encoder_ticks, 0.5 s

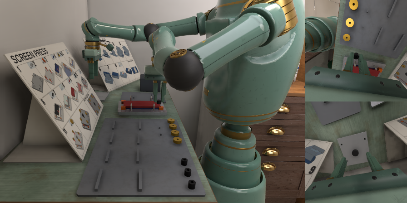R joints 83 15 -65 49 104 -116 72, 639 -180 111, 0 0 -100, 7 100 0, 61. L joints 69 29 -77 124 114 -129 49, 353 85 87, 0 1 -100, 100 5 0, 15. Torso joints 302. Base. Camera 429 876 334, -6 -95 -31, -100 5 5
2990,2219,1307,2601,3226,727,2866,61,2833,2377,1172,3464,3341,583,2607,15,302,0,0,2048

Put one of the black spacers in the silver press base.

2990,2218,1307,2601,3225,727,2865,61,2831,2252,1155,3352,3305,587,2618,12,302,0,0,2048
